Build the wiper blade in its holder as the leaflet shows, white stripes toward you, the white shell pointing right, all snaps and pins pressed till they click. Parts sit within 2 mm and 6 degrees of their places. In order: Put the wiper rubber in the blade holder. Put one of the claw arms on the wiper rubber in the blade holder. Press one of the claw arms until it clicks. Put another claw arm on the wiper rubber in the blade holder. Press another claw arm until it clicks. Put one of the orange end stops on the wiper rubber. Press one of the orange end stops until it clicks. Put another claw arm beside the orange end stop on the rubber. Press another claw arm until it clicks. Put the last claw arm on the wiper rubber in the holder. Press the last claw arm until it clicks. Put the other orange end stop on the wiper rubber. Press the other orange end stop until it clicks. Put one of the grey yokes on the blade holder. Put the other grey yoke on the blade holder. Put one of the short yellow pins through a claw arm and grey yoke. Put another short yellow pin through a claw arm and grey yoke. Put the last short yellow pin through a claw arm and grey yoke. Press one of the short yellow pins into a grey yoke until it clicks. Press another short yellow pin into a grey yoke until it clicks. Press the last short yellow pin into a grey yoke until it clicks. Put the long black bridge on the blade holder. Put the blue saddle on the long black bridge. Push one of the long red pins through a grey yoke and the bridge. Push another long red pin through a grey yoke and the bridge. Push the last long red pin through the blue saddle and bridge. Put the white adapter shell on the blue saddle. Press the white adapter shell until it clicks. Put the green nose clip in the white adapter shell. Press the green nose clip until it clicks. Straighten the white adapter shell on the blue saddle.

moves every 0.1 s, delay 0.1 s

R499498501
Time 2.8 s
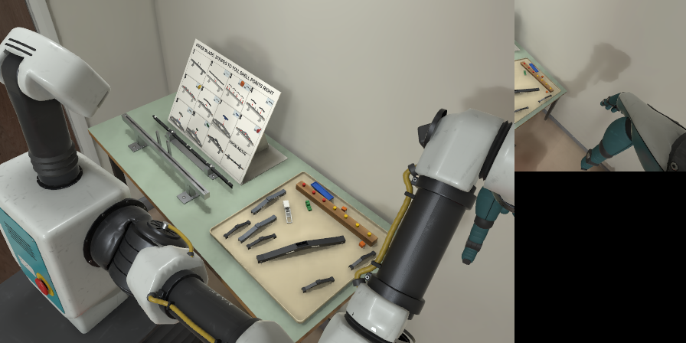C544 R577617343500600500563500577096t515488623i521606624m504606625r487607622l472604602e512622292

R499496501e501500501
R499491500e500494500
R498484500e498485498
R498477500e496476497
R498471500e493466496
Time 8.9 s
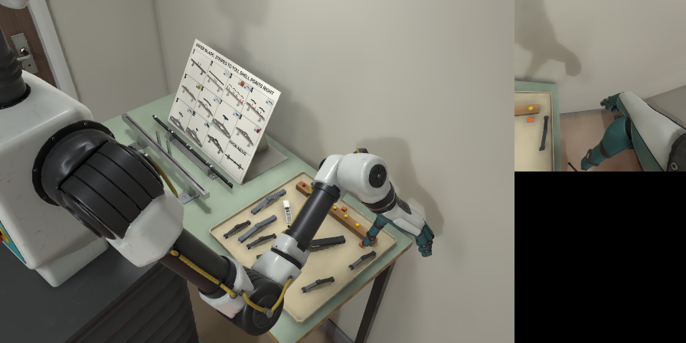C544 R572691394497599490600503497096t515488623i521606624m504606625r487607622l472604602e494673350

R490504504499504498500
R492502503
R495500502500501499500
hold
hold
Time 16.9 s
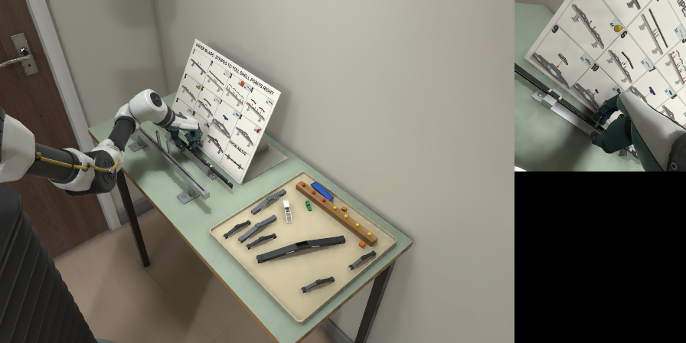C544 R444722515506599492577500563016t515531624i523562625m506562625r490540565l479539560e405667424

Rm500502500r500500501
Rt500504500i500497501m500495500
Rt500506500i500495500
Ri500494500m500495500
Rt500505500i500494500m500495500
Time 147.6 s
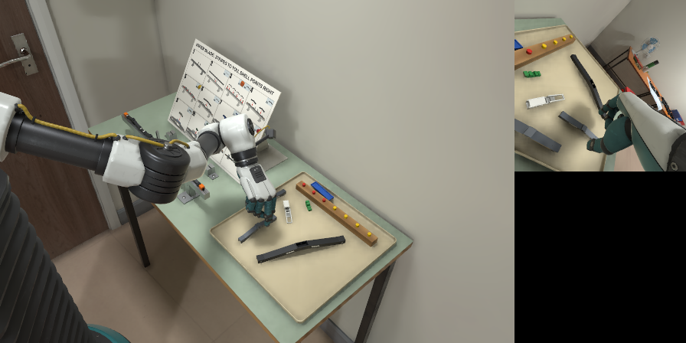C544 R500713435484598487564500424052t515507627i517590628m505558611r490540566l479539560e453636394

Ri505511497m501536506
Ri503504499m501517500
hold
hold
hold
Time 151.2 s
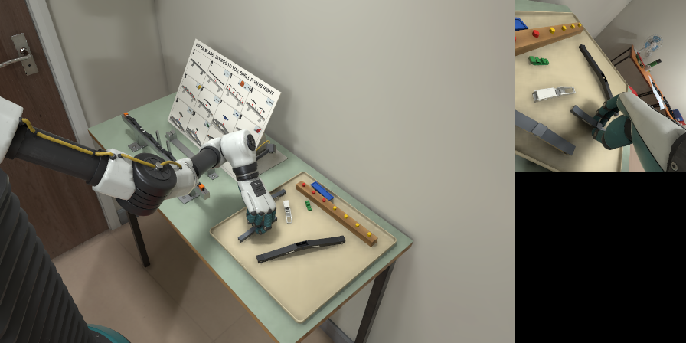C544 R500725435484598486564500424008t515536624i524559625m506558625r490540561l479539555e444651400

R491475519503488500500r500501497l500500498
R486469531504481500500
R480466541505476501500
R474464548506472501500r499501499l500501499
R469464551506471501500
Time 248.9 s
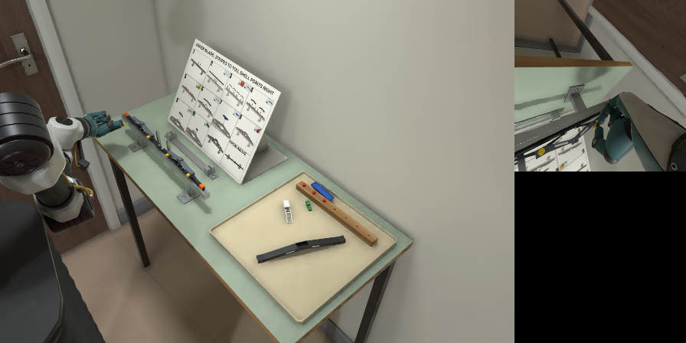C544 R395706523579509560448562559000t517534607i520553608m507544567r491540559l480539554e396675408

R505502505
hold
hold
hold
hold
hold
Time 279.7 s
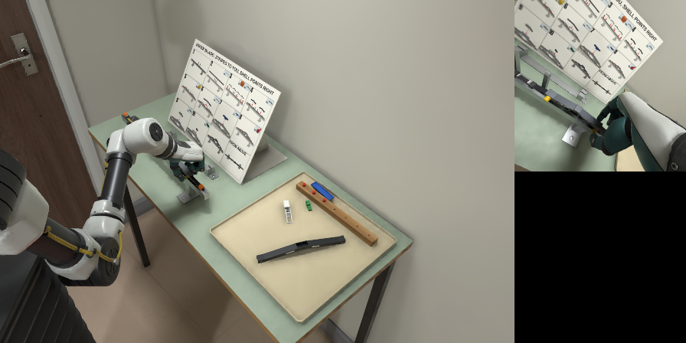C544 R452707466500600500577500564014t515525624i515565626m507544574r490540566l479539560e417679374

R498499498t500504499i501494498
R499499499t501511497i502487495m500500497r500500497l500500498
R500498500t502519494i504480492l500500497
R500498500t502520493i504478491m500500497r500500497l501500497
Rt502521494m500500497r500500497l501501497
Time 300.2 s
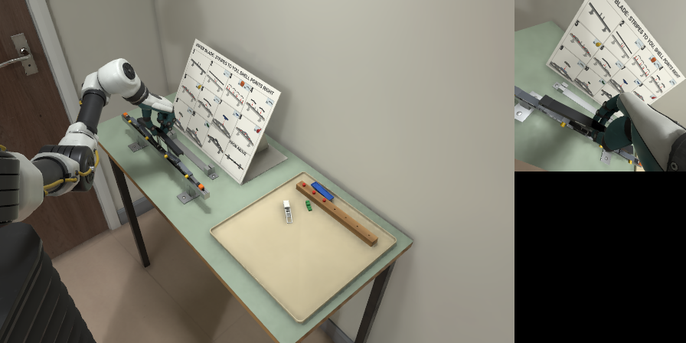C544 R428695500494599487580512559012t514532624i524559625m506560625r490543556l479539553e402651412

R495500495
R494498495
R494497495
R497495498
R499495499
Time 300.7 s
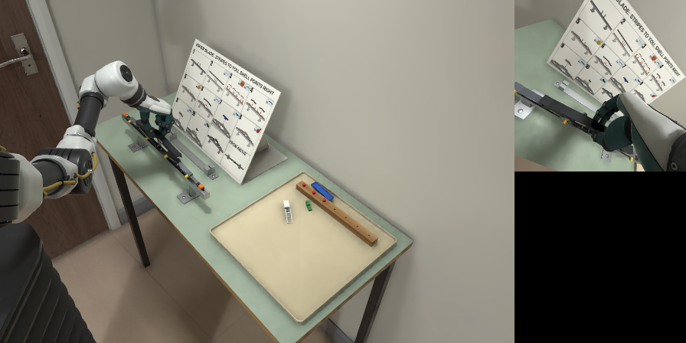C544 R427696499495599487580512559012t514532624i524559625m506560625r490543556l479539553e400653410

R502498500503500502500
R504503499506500505500
R504505499
R501504498
R498502499
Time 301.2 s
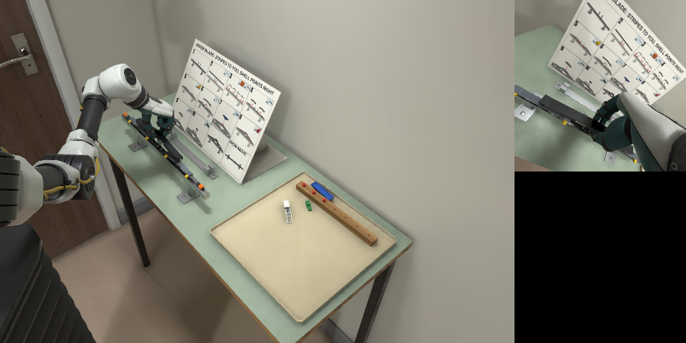C544 R428697499490599492579513560012t514532624i524559625m506560625r490543556l479539553e402655408

R497502498
R497500498
R496500496
R496500496
R495500496501500499500
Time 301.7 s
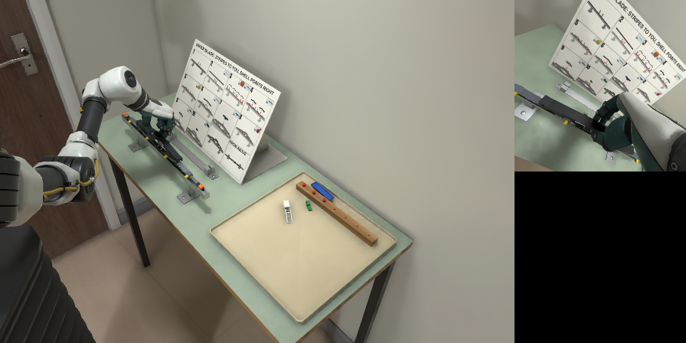C544 R427698498490599492579512560012t515532624i524559625m506560625r490543556l479539553e402656408

R495499496504500496500
R494499495507500491500
R494500495509500489500
R495501495510500489500
R497502498
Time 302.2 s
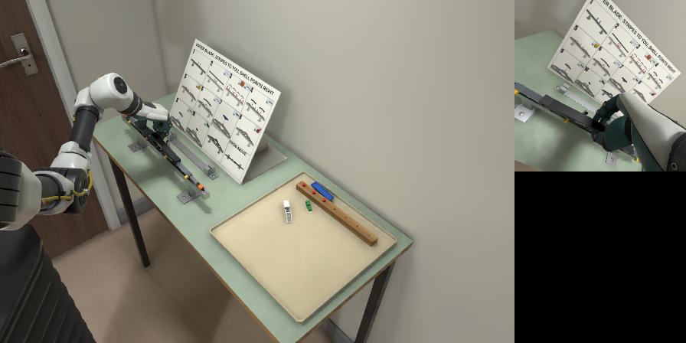C544 R426698497499600500580501560012t515532624i524559625m506560625r490543556l479539553e398661403

R500502500502500498500
R503502502499500501500
R504501503498501502500
R503500503497501503500
R503500502497500503500l500499501
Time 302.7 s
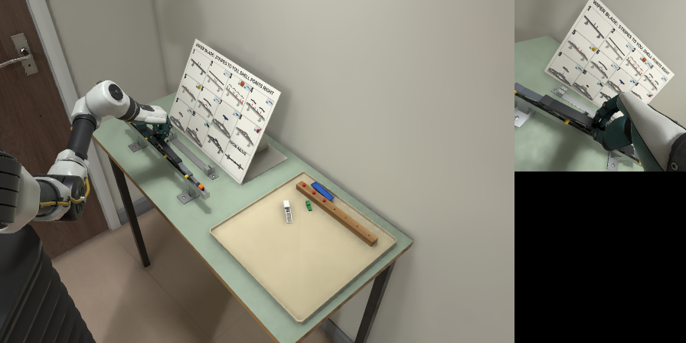C544 R426700497504600504580494560007t515536623i523557625m506558624r490543556l479539553e397662401

hold
R501499499t501509497l500499501
R499499499
R499499500
Ri499495498m500495498
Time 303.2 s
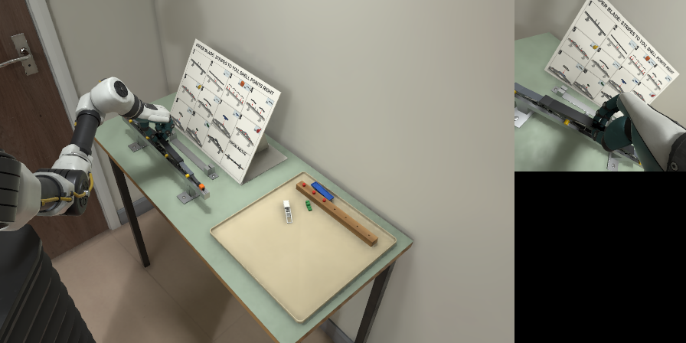C544 R427700499501600501580498560009t515534624i524557625m506558625r490543555l479538554e399660403

R499499499
R499499498
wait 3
Rt500507498i499497499m500497499
Rt500501500i500500501m500499500
Rt500498500i500502500m500502500
Rt500496500i500504500m500504500
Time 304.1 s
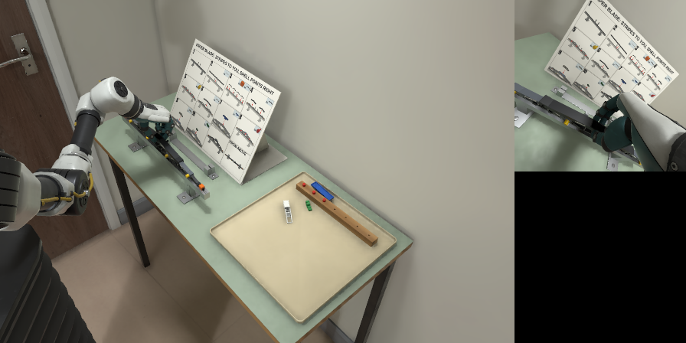C544 R428700498501600501580498560014t515531624i524560626m507560625r490543555l479538554e399660403

Rt500494500i500508500m500508500r500499502l500500501
Ri500507500r500498506l500500503
Rt500498500i500504500m500504500r500499504
Rr500497504
Rr500499505l500500501
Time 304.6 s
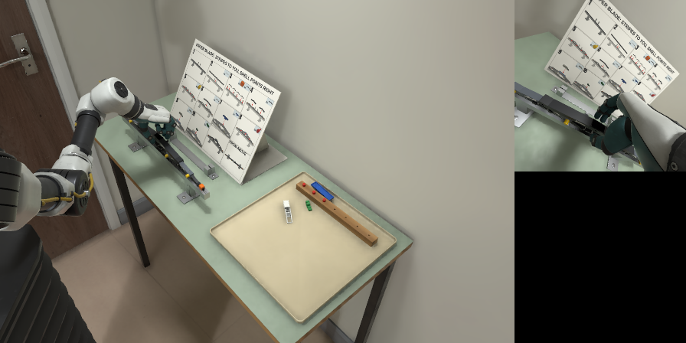C544 R428700498501600501580499560028t515525624i524568625m507568625r490541560l479538557e399660403

R499497499l500500501
R500493499r500501503l500500501
R501487498499499500500r500500502l500501501
R505481494497496501500
R512476488494491503500l500501501
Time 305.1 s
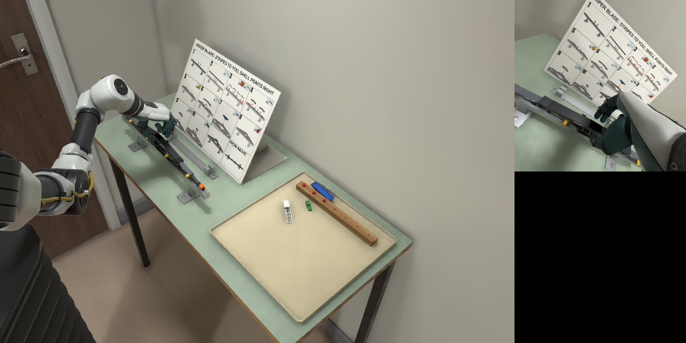C544 R428697498501600500579499561028t515525624i524568625m507568625r490540566l478539558e399660403

R520475479491484503500
R526475471489477504500
R528478466489472503500
R527479466491471502500
R520485471493474501500
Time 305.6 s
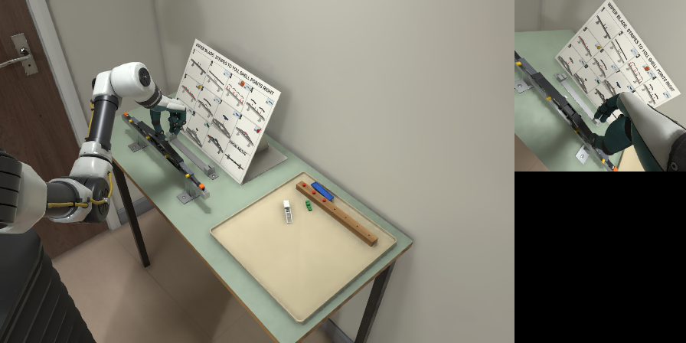C544 R439687486498599485555514583028t515526624i524568625m507568625r490540566l478539559e409663401

R513489481495481501500
R506494489497488500500
hold
hold
hold
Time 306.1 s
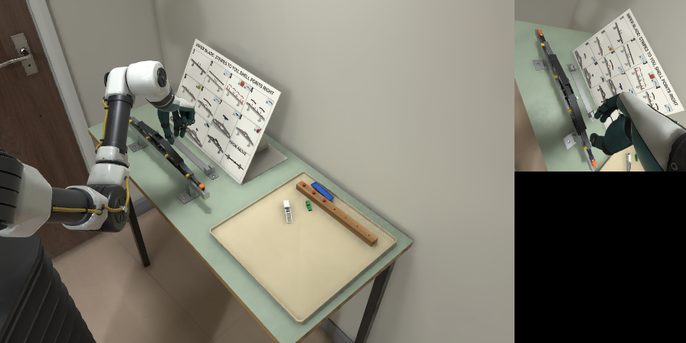C544 R444684479502598479533519592028t515526624i524568625m507568625r490540566l478539559e419666397

hold
B500499499
B502492496
B507480491
B511466484
B515453478
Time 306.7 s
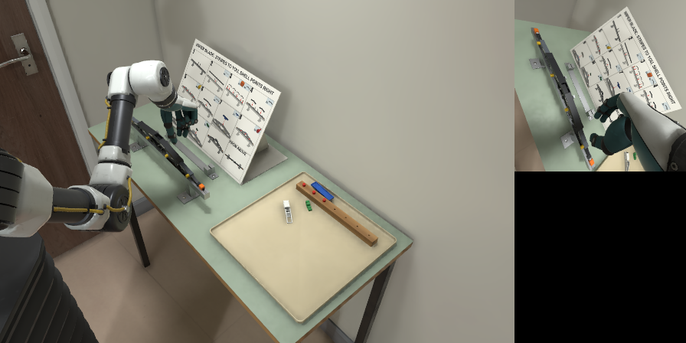C544 R448683478503598479535519592028t515526624i524568625m507568625r490540566l478539559e423666397

B516446475
B518442474
B517444474
R495496498500500500500 B515450476
R494496498 B512460481
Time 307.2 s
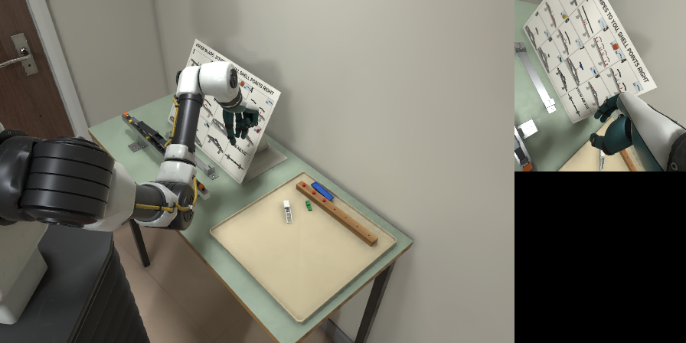C544 R490684477500598479543519588028t515526624i524568625m507568625r490540566l478539559e456666398

B508473487
B504488494
hold
hold
hold
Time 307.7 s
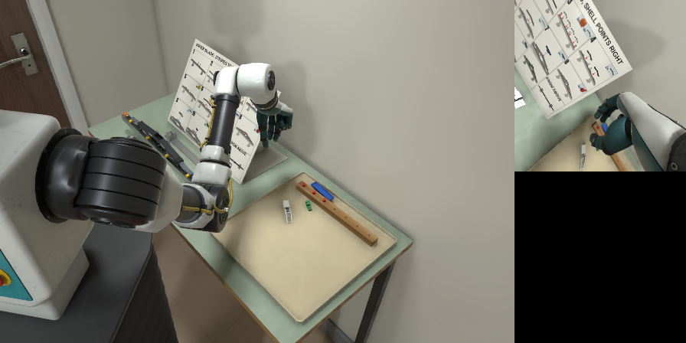C544 R507684475499598479546519586028t515526624i524568625m507568625r490540566l478539559e469666398

hold
hold
hold
hold
hold
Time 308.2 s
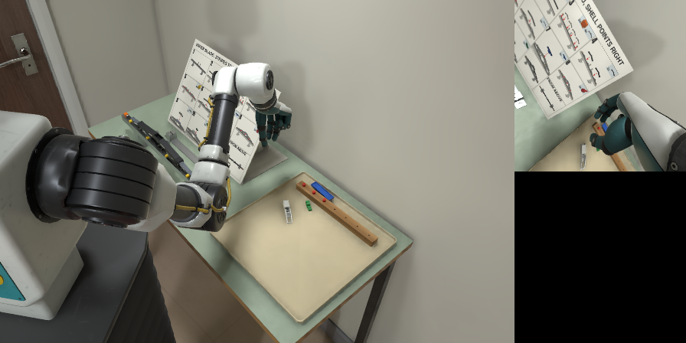C544 R507684475499598479546519586028t515526624i524568625m507568625r490540566l478539559e470666398

R500500499501496499500
R505503498502491498500
R514510496503482497500
R521516494505474496500
R530523492506469495500
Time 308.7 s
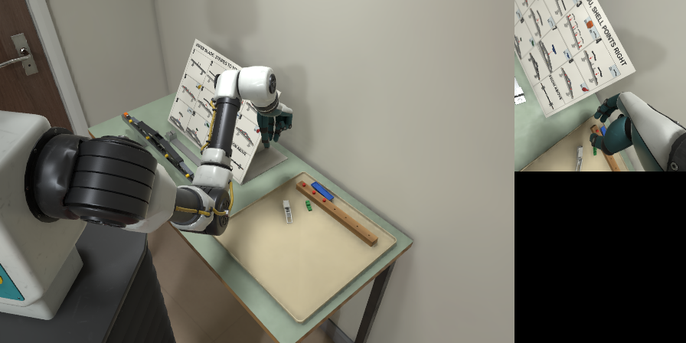C544 R509686475503598481536517592028t515526624i524568625m507568625r490540566l478539559e473667395

R535527491506468495500
R539529490507467494500
R541530489508467494500
R542530488508468494500
R541529488507471494500
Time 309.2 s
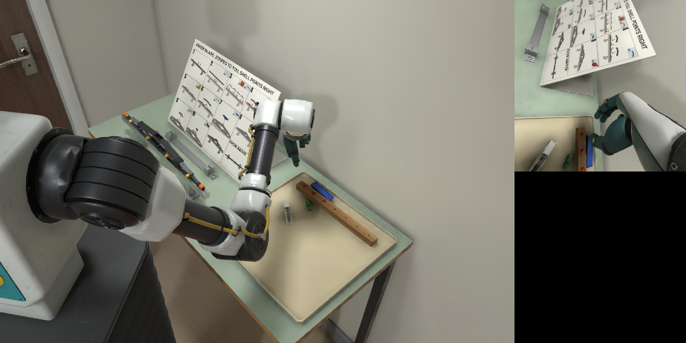C544 R527699472519598497484506599028t515526624i524568625m507568625r490540566l478539559e491667379

R537525490507474494500
R531522491506477495500
R521515494505484496500
R512509496503490497500
R504503498
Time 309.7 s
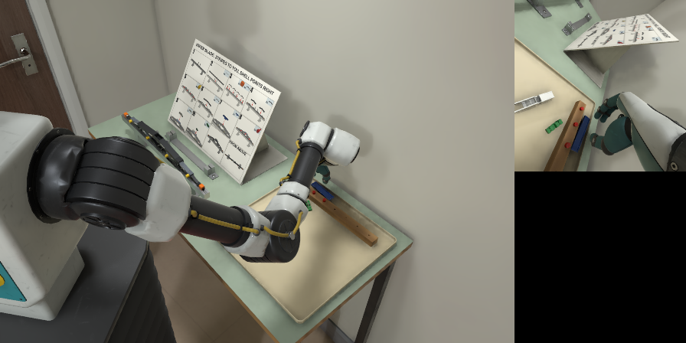C544 R544712468525596516447500584028t515526624i524568625m507568625r490540566l478539559e503661375

R500500499501498500500
hold
R499498499500500500500
hold
hold
Rt500499500i500502500m499499500
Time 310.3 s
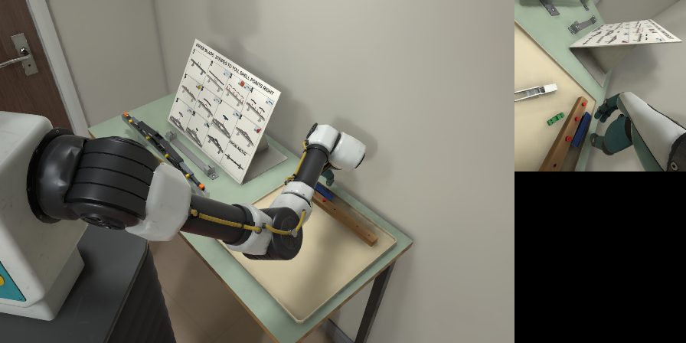C544 R546713468525595518443500582028t515526624i524568625m507568625r490540566l478539559e504660376

Rt500491502i499511502m499491494
Rt500478502i497525502m498478477
Rt500469500i496531499m500478462
Rt501472497i495525496m499489462
Rm501497475
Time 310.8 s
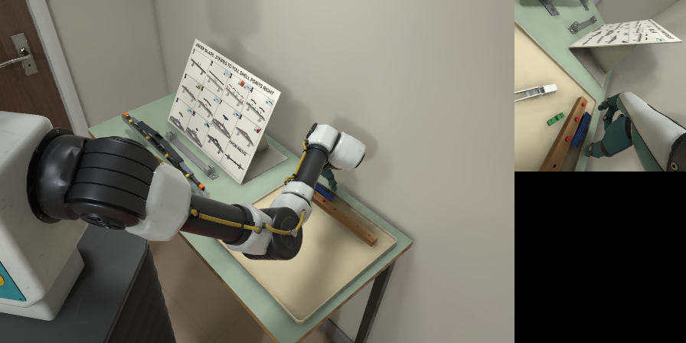C544 R546713468525595518443500582057t515499626i521597627m505544593r490540566l478539559e504660376

Rt500493498i495505498m501498491
Ri497501499m501499495
hold
R499500499t500506502i500494502
R499504500i500494502
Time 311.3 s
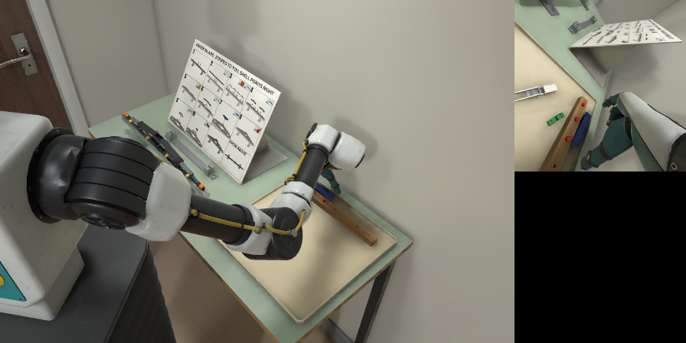C544 R546713468525595518443500582071t515488623i515605624m506543575r490540566l478539559e504660376

R499509500t500505501
R500515501499500500500
R500518500
R500516500
R499513499
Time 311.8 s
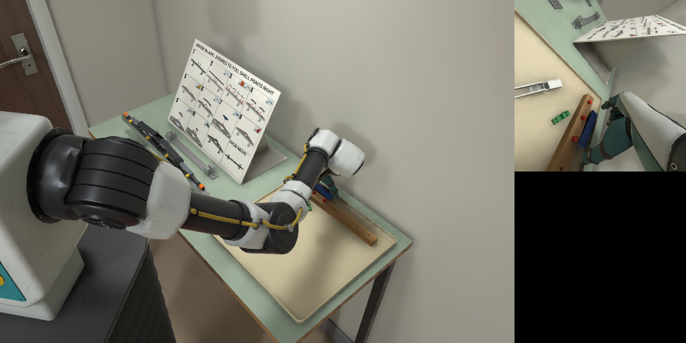C544 R546720468525595517443500582062t515494624i515599626m507543574r490540566l478539559e502660379

R498511499
R498508499
R499505499
R499502500
hold
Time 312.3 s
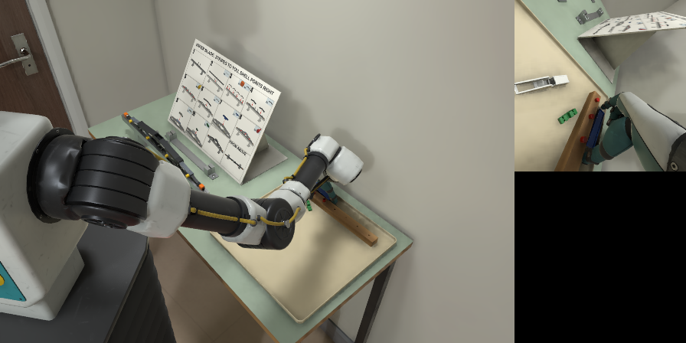C544 R546725468525595517443500582062t515494624i515599626m507543574r490540566l478539559e501659381

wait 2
R499498498t500505500i500496500
hold
Rt500504500i500496500
Rt500504500i500497500
Rt500504500i500497500
Rt500504500i500497500
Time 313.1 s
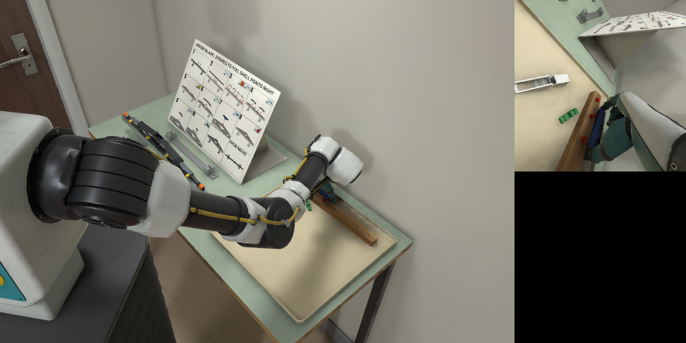C544 R546726468525595517443500582052t515501625i515593626m507543574r490540566l478539559e501659382

Rt500501500i500499500
Rt500505501i500495501m500500498r500500499l501500499
Rt500510501i500490501m500500497r500500497l501500497
Rm500500497
Rm500500497r500500497l501500497
Rm500500497r500500497
R498496499m500500497r500500497l500500498
R498492499m500500497r500500497l500500498
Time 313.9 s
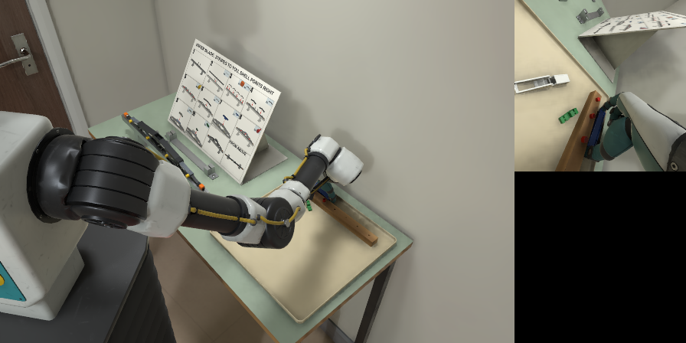C544 R546726468525595517443500582050t515503625i515592626m507544569r491540562l479539555e501659382

R499488499
R499481499m500500497r500501497l500501498
R499476499
R499478499m500500497
R499483499m500501498r499501499l500501499
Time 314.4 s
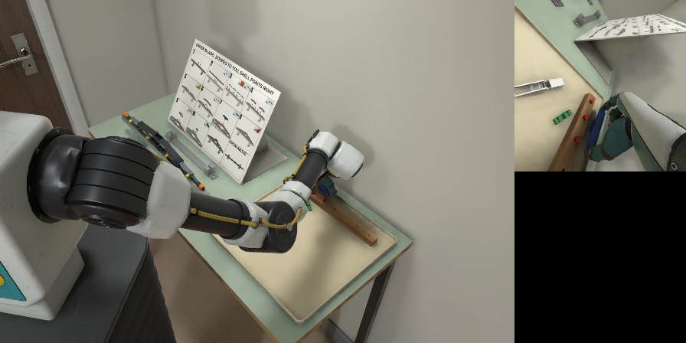C544 R546720468525595517443500582050t515503625i515592626m507544565r491541558l479540552e502660379

hold
R499494500
Rr500501499l500501499
hold
hold
Rr500501499l501499501
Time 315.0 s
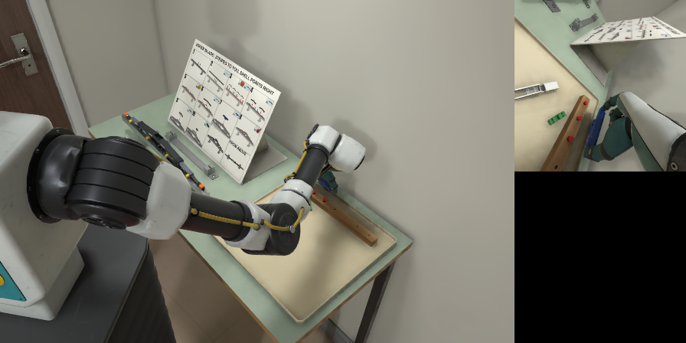C544 R546716468525595517443500582051t515503625i515592626m507545563r490542556l478542551e503659378

hold
hold
Rl501499501
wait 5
R498495499
R496491500
R491482501499501500500
R484474503499502501500
R474467505498503502500
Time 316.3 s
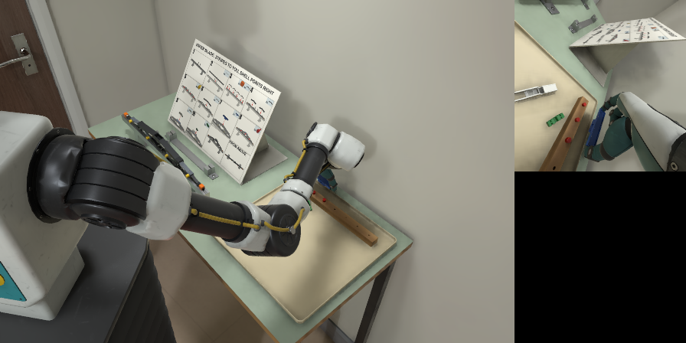C544 R545713469525595517443501582051t515503625i515592626m507545563r490543556l479540552e503660377

R466465505498503503500
R459464504497504504500
R457466501497504504500
R459469498497504504500
R465474496497504504500
